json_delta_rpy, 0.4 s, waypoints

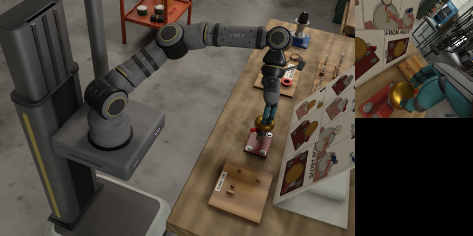R 519 127 119, 0 0 -100, 17 -98 0, 37, tips 13 14 105, 18 64 105, 4 63 106. Base. Camera 561 -701 855, -26 67 -70, 92 40 4

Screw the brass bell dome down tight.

{"arm": {"position": {"x": -2.2, "y": 0.4, "z": 3.7}, "rotation": {"roll": 0.3, "pitch": 0.0, "yaw": 58.1}, "grip": 0.50, "thumb": {"thumb_x": 0.0, "thumb_y": -1.0, "thumb_z": 0.0}, "index": {"index_x": 0.0, "index_y": 1.2, "index_z": 1.0}, "middle": {"middle_x": 0.0, "middle_y": 3.0, "middle_z": 0.0}}, "base": {"forward": 0.1, "left": -0.4, "turn_left": 0.0}}
